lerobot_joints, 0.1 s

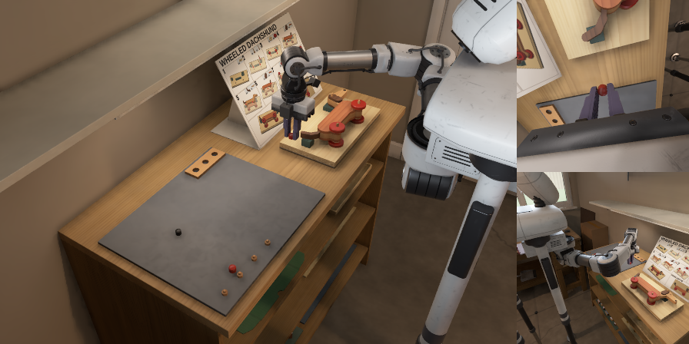R joints 77 101 -83 116 -77 91 -50, 654 -131 119, 1 0 -100, -100 1 -1, 17. Torso joints 621. Base. Camera 88 900 956, 42 -64 -64, -84 -54 -1
{"j1.pos": 76.9, "j2.pos": 101.0, "j3.pos": -82.7, "j4.pos": 115.8, "j5.pos": -77.1, "j6.pos": 91.3, "j7.pos": -49.5, "grip.pos": 15, "t1.pos": 621.0, "forward.pos": 0.0, "left.pos": 0.0, "turn_left.pos": 0.0}

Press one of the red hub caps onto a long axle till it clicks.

{"j1.pos": 86.4, "j2.pos": 101.0, "j3.pos": -80.1, "j4.pos": 116.1, "j5.pos": -75.8, "j6.pos": 93.9, "j7.pos": -58.2, "grip.pos": 8, "t1.pos": 621.0, "forward.pos": 0.0, "left.pos": 0.0, "turn_left.pos": 0.0}
